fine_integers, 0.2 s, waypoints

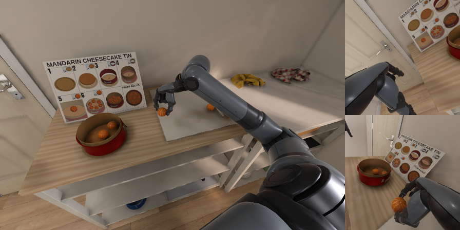R 528 -209 140, -12 26 -96, 94 34 -3, 20, tips 16 21 123, 26 70 125, 6 45 64, -14 43 56. L 562 381 153, 0 0 -100, -100 0 0, 66, tips 17 11 123, 28 -100 125, 6 -44 75, -13 -40 67. Base. Head -28 43. Camera 123 -39 516, 65 -34 -68, -47 -88 0
52836,-20919,13988,-16577,-23498,-2124,2017,1579,2072,12308,2560,6978,12453,560,4501,6368,-1355,4274,5643,56228,38082,15349,-22199,22183,2,6621,1734,1089,12257,2841,-9977,12548,560,-4388,7524,-1312,-4042,6671,0,0,0,-4890,7493

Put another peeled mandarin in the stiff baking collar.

53951,-15653,14167,-16135,-23761,-2166,504,1806,3551,12010,2463,5552,12083,560,4510,6370,-1344,4278,5634,56235,38090,15338,-22279,22209,-68,6669,1755,1049,12270,2845,-10257,12500,560,-4349,7535,-1293,-4045,6661,1,0,5,-4752,7524
